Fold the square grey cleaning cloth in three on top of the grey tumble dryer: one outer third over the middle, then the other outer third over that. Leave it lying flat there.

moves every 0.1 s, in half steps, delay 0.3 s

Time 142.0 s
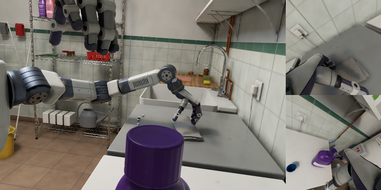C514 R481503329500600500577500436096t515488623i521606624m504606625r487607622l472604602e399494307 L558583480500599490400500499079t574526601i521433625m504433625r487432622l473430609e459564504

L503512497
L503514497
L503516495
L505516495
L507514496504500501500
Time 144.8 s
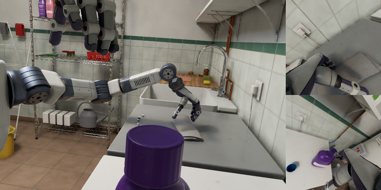C514 R481503330500600500577500436096t515488623i521606624m504606625r487607622l472604602e399494307 L559583494500600497400500502079t574526601i521433625m504433625r488432622l473430609e459564505

L498500528502502500500
hold
hold
hold
L498504500
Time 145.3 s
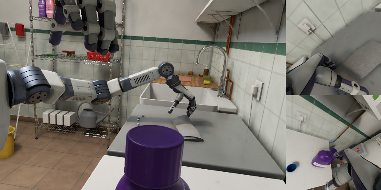C514 R481503329500600500577500436096t515488623i521606624m504606625r487607622l472604602e399494307 L558583506500600500400500505079t574526601i521433625m504433625r487432622l473430609e458564505

L498508500498500500500
L498512500496498499500
L496514499496498499500
L494514499496498501500
L492512498494496501500
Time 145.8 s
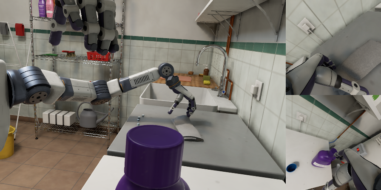C514 R481503329500600500577500436096t515488623i521606624m504606625r487607622l472604602e399494307 L558584506500600499400500505079t574526601i521433625m504433625r488432622l473430609e458565505

L490510498492494500500
L488510497492494500500
L488510497492496500500
L490508498492496500500
L490506498494496501500
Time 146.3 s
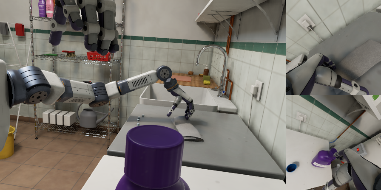C514 R481503329500600500577500436096t515488623i521606624m504606625r487607622l472604602e399494307 L556587505500600493400500501079t574526601i521433625m504433625r487432622l473430609e455568505

L490504498494498501500
L492504498494500501500
L494504499
L496502499
hold
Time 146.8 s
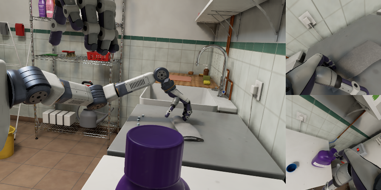C514 R481503329500600500577500436096t515488623i521606624m504606625r487607622l472604602e399494307 L553589504500599487400500499079t574526601i521433625m504433625r488432622l473430609e453571505

hold
hold
L500496500
L500488500502500500500
L500480500504502499500
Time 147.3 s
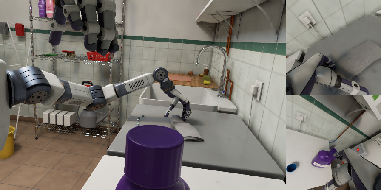C514 R481503329500600500577500436096t515488623i521606624m504606625r487607622l472604602e399494307 L553589504500599486400500499079t574526601i521433625m504433625r488432622l473430609e453572505

L500476498506504499500
L500474498508510502500
L499472498507514506500
L498474500506518508500e516468502
L498478500507520506500
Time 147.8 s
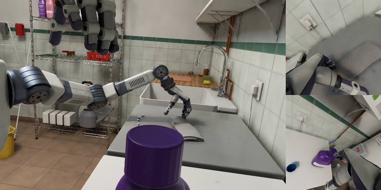C514 R481503329500600500577500436096t515488623i521606624m504606625r487607622l472604602e399494307 L553584504499600491400500502079t574526601i521433625m504433625r488432622l473430609e454569505

L498486500505514503500
hold
hold
hold
L490506500498494500500
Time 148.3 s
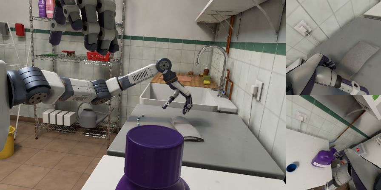C514 R481503329500600500577500436096t515488623i521606624m504606625r487607622l472604602e399494307 L552580504494600496401495514079t574526601i521433625m504433625r488432622l473430609e457564505

L480510499497486497500
L471514499495482495500
L469514499493482494500
L474516498495484497500
L480518497495484497500
L484518496497488497500
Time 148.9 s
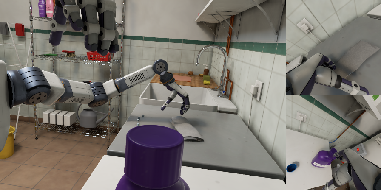C514 R481503329500600500577500436096t515488623i521606624m504606625r487607622l472604602e399494307 L548582504498600493400498505079t574526601i521433625m504433625r488432622l473430609e451571506

L488518497496490499500
L493516496
L495516497498494501500
L497514497
L498512500
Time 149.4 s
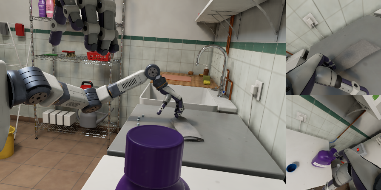C514 R481503329500600500577500436096t515488623i521606624m504606625r487607622l472604602e399494307 L544586503501599489400500493079t574526601i521433625m504433625r488432622l473430609e446576507

hold
hold
hold
L501502502
L501502504
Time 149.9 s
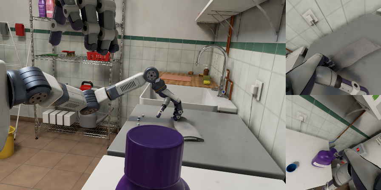C514 R481503329500600500577500436096t515488623i521606624m504606625r487607622l472604602e399494307 L543589503501599488400500492079t574526601i521433625m504433625r488432622l473430609e445578507

L503500507500502500500
L503500507
L502502509500504500500
L502502509
L503500507500502500500
L503500505500502500500
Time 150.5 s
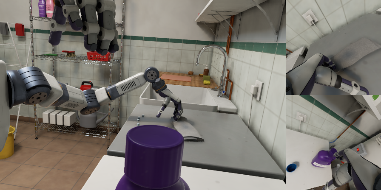C514 R481503329500600500577500436096t515488623i521606624m504606625r487607622l472604602e399494307 L543589504501599488400500493079t574526601i521433625m504433625r488432622l473430609e445577506

hold
hold
hold
L503500503500504500500
L505502505500506500500
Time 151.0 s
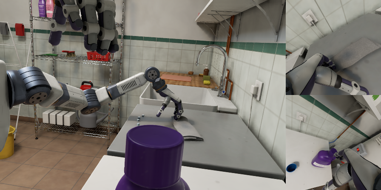C514 R481503329500600500577500436096t515488623i521606624m504606625r487607622l472604602e399494307 L544589505500599488400500495078t574526601i521433625m504433625r488432622l473430609e446577506

L507502506500506500500
L507502506500506500500
hold
hold
hold
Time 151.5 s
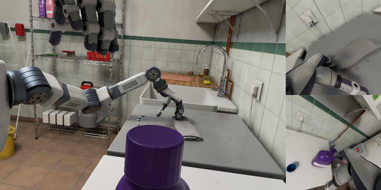C514 R481503329500600500577500436096t515488623i521606624m504606625r487607622l472604602e399494307 L545589506500599488400500499078t574526601i521433625m504433625r488433622l473430609e447576506

L500498500
L500494500
L500488500
L500482500502502500500
L498476500504502501500
L499470498504504501500
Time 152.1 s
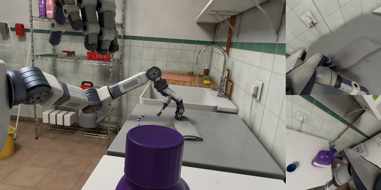C514 R481503329500600500577500436096t515488623i521606624m504606625r487607622l472604602e399494307 L545588506500599488400500499079t574526601i521433625m504433625r488432622l473430609e448576506

L497464495505510503500
L494460492507516506500e516470504
L492460490507518506500
L490466489505516505500
L493480494503510503500
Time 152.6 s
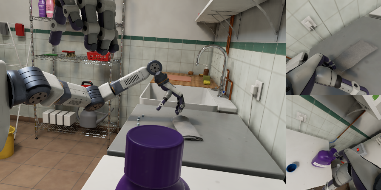C514 R481503329500600500577500436096t515488623i521606624m504606625r487607622l472604602e399494307 L544580506497600492400498506079t574526601i521433625m504433625r488432622l473430609e451571507

hold
hold
L497488497501502502500t485495512i500479501m499482501r500480500l499487501
L491476496501506502500t451486522i500463499m500464500r500465500l499468495
L485466492503510503500t448488518i500467498m500467499r500469500l498471493
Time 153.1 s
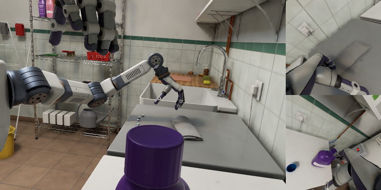C514 R481503329500600500577500436096t515488623i521606624m504606625r487607622l472604602e399494307 L543575505494600495401495514079t574526601i521433625m504433625r488433622l473430609e452568507

L482464490503510503500m500480498r500482499l501483494
L477460486503512503500r500492499l501494497
L471460485503514505500t494499501l501498499
L467458482503516505500
L464458479503516503500
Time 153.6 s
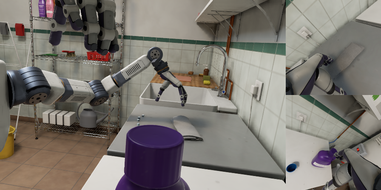C514 R481503329500600500577500436096t515488623i521606624m504606625r487607622l472604602e399494307 L539567502492600499403492521096t519512623i521394624m504394625r487394622l472397603e455565507

L458460478503516503500
L454462477503518505500e500490502
L453464475503518505500
L451466472501516502500e495490505
L453472471501514502500e488492507
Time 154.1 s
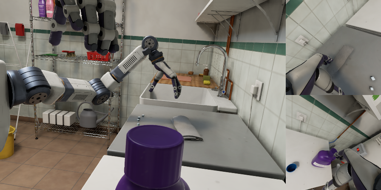C514 R481503329500600500577500436096t515488623i521606624m504606625r487607622l472604602e399494307 L528556497489599503407489535096t515512623i521394624m504394625r487393622l472396602e456564506

L453476471501514502500e485488511
L459478474501514502500e483486512
L466482480500512502500e483486512
L480490487
hold
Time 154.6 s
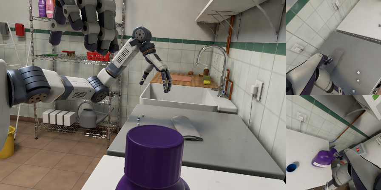C514 R481503329500600500577500436096t515488623i521606624m504606625r487607622l472604602e399494307 L516549490488599507413487547096t515512623i521394624m504394625r487393622l472396602e452561509

L500500500
hold
hold
hold
hold
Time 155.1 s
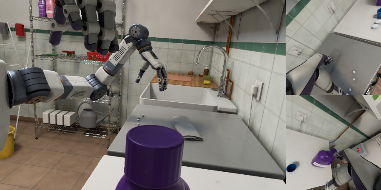C514 R481503329500600500577500436096t515488623i521606624m504606625r487607622l472604602e399494307 L514548489488599507414486550096t515512623i521394624m504394625r487393622l472396602e451560509

hold
hold
hold
hold
hold
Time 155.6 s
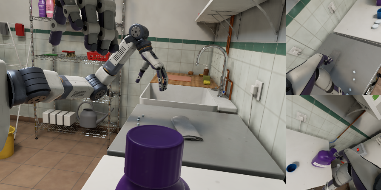C514 R481503329500600500577500436096t515488623i521606624m504606625r487607622l472604602e399494307 L514548489488599507414486549096t515512623i521394624m504394625r487393622l472396602e451560509

hold
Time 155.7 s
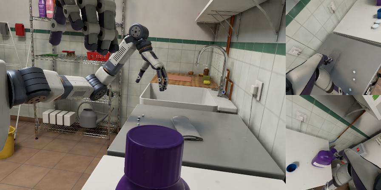C514 R481503329500600500577500436096t515488623i521606624m504606625r487607622l472604602e399494307 L514548489488599507414486549096t515512623i521394624m504394625r487393622l472396602e451560509

hold
hold
hold
hold
hold
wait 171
done
